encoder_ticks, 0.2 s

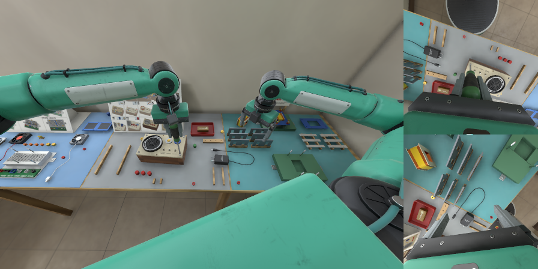R joints 76 79 -73 129 90 -94 -61, 424 -373 185, 0 0 -100, -94 -34 0, 110. L joints 101 13 -93 103 102 -88 -104, 477 -51 232, -3 1 -100, 24 97 0, 29. Torso joints 625. Base. Head -20 49. Camera 128 -29 611, 62 -23 -75, -34 -94 0
2915,2946,1221,3512,3072,976,1359,110,3196,2193,990,3218,3209,1052,861,29,625,0,0,2048,1819,2602

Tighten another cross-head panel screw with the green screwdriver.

2913,2946,1219,3512,3070,978,1359,110,3211,2193,973,3219,3220,1080,1187,0,626,0,0,2048,1818,2602
